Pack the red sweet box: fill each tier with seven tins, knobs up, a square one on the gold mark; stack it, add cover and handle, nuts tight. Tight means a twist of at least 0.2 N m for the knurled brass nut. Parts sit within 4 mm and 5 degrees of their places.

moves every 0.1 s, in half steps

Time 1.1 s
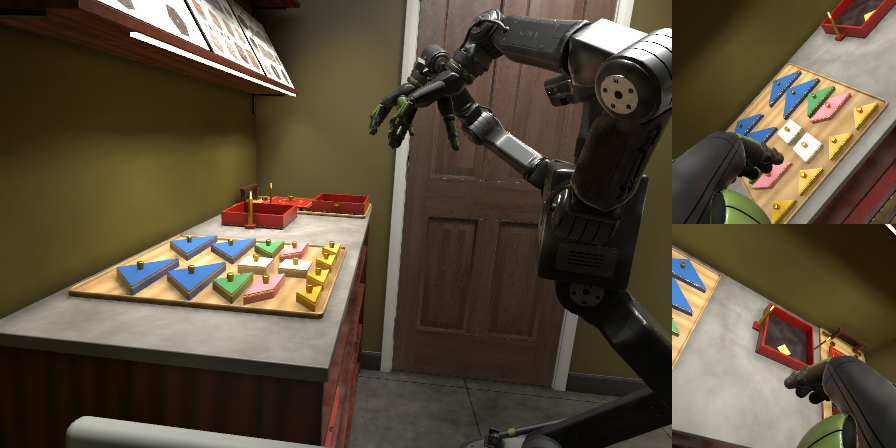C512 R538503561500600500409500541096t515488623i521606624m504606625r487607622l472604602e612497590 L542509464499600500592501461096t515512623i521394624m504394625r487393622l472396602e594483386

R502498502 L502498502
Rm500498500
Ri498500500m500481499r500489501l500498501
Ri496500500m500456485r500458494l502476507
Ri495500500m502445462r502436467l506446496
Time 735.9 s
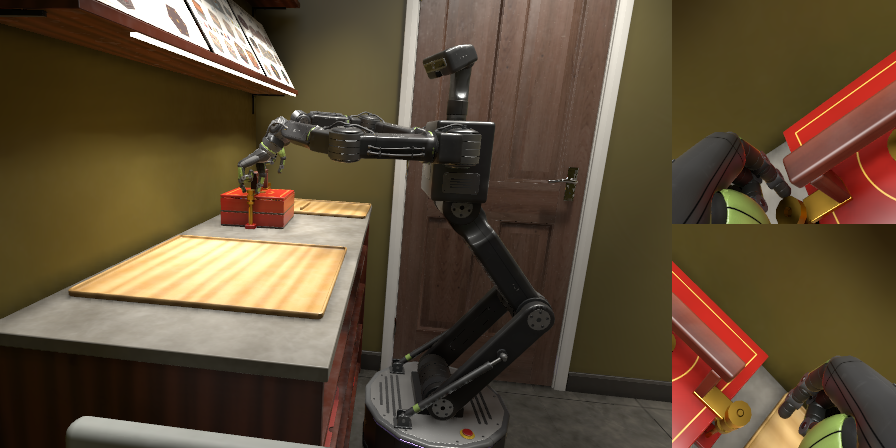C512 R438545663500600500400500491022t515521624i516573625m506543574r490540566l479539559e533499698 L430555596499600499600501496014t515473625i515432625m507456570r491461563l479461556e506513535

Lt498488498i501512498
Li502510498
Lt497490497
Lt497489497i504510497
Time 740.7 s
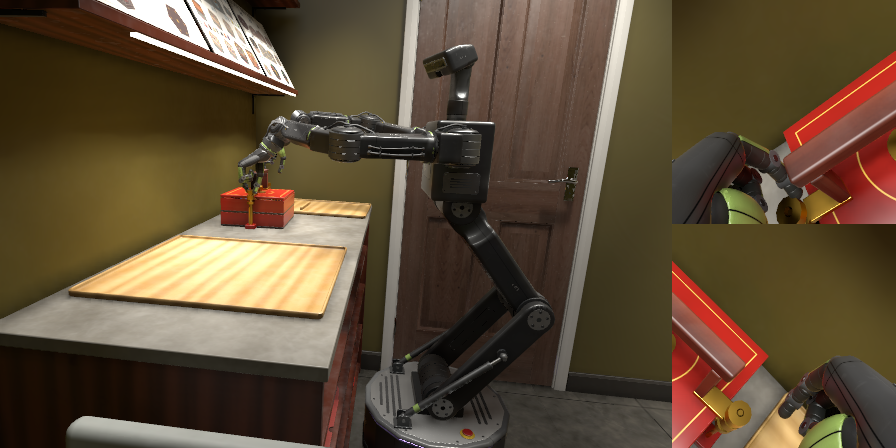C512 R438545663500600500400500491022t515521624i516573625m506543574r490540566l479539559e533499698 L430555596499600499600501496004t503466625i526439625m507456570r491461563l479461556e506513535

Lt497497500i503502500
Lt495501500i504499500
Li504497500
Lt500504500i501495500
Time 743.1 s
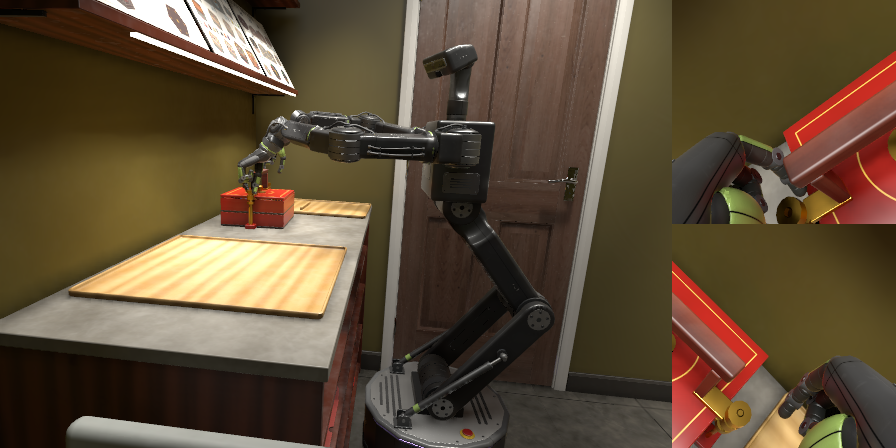C512 R438545663500600500400500491022t515521624i516573625m506543574r490540566l479539559e533499698 L430555596499600499600501496006t498468625i531437625m507456570r491461563l479461556e506513535

Lt511508500i490492500
Lt515508500i485493500
Lt513504500i488498500
Lt507497499i493504500
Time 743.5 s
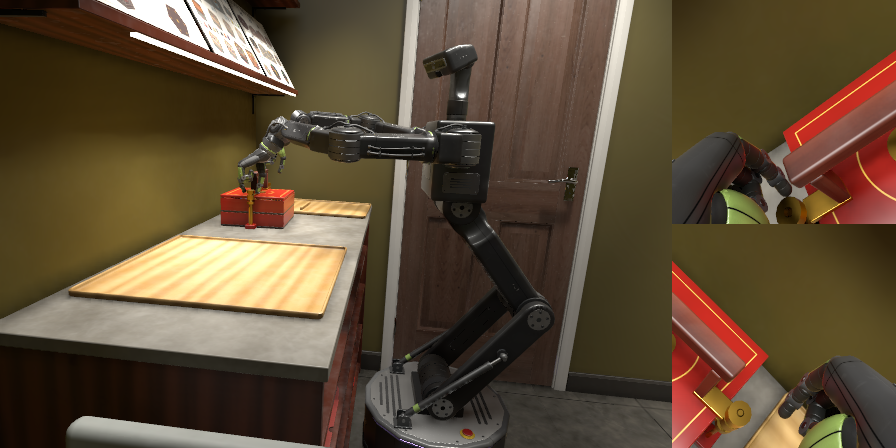C512 R438545663500600500400500491022t515521624i516573625m506543574r490540566l479539559e533499698 L430555596499600499600501496017t514475625i516430625m507456570r491461563l479461556e506513535

Lt503490498i499510499
Lt501487498i501513498
Lt499489498
Lt498490498i502510498
Lt497489497i503510497
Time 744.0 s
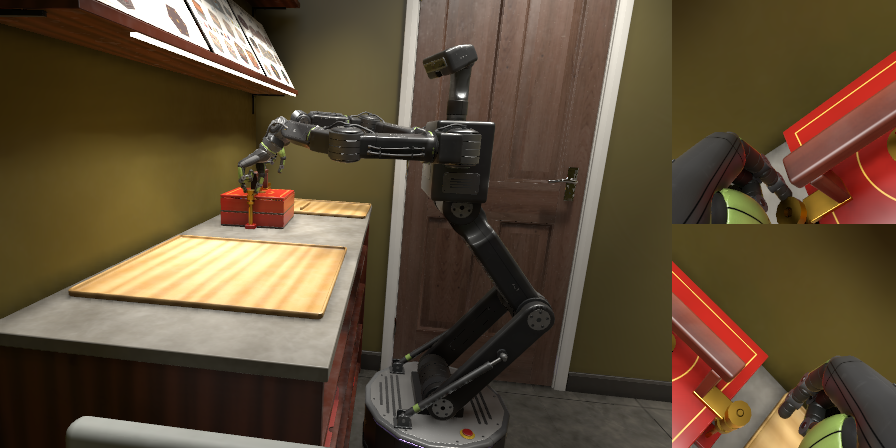C512 R438545663500600500400500491022t515521624i516573625m506543574r490540566l479539559e533499698 L430555596499600499600501496010t514471625i515435626m507456570r491461563l479461556e506513535

L502500498t496489498i504511497
Lt496488498i505511497
Lt496486498i505512497
Lt497486498i504512497
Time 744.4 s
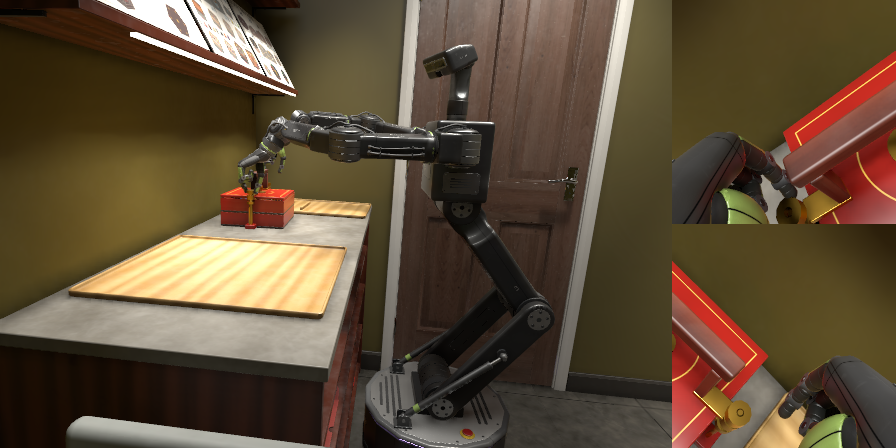C512 R438545663500600500400500491022t515521624i516573625m506543574r490540566l479539559e533499698 L430555596499600499600501496008t508469625i522436626m507456570r491461563l479461556e506513535

Lt498485498i502513497
hold
Lt496498500i503501500
Lt496501500i505498500
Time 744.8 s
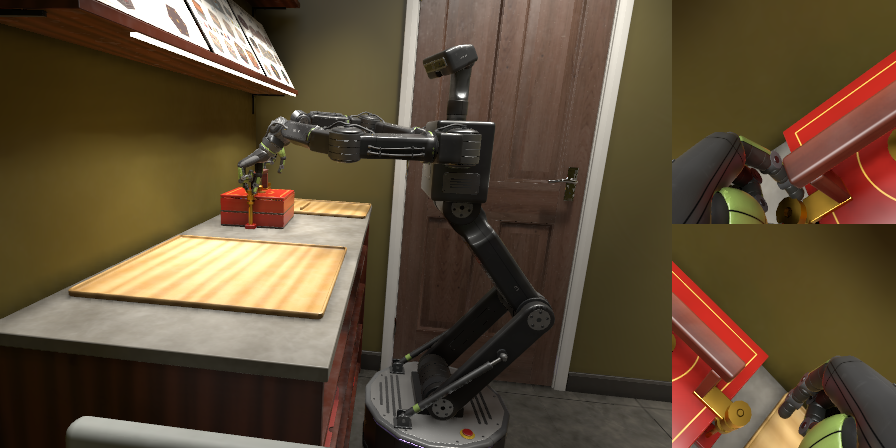C512 R438545663500600500400500491022t515521624i516573625m506543574r490540566l479539559e533499698 L430555596499600499600501496002t501465625i527440625m507456570r491461563l479461556e506513535

Lt497502500i505497500
Lt501505500i500495500
Lt508507500i493493500
Lt514508500i487492500
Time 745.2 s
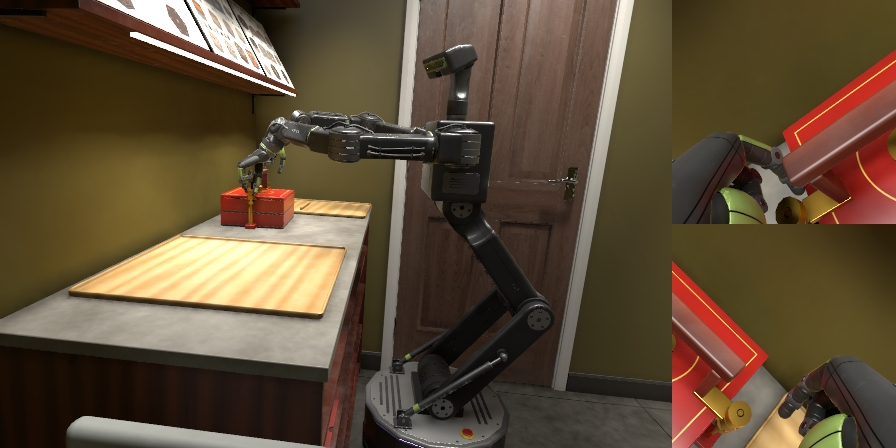C512 R438545663500600500400500491022t515521624i516573625m506543574r490540566l479539559e533499698 L430555596499600499600501496009t501470625i529435625m507456570r491461563l479461556e506513535

Lt514506499i486495500
Lt509500499i491501500
Lt504493499i496508499
Lt502488498i500513498
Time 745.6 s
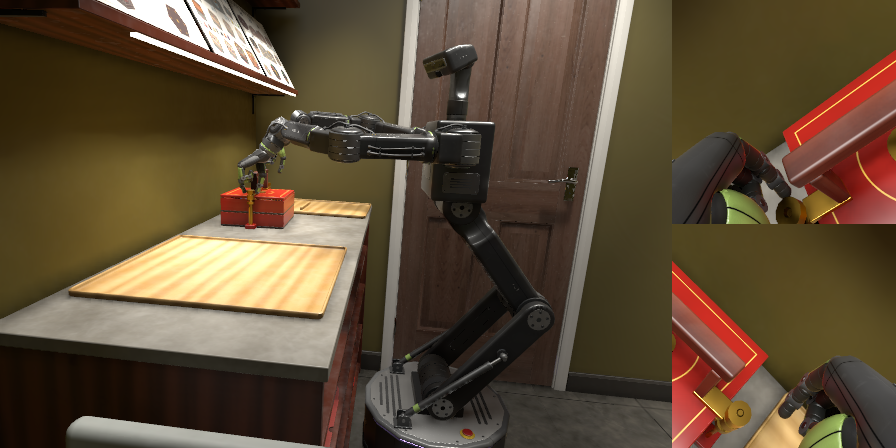C512 R438545663500600500400500491022t515521624i516573625m506543574r490540566l479539559e533499698 L430555596499600499600501496015t514474624i516431626m507456570r491461563l479461556e506513535

Lt499488498i501512498
Li502510498
Lt498489497i503510497
Lt497489498i504510497
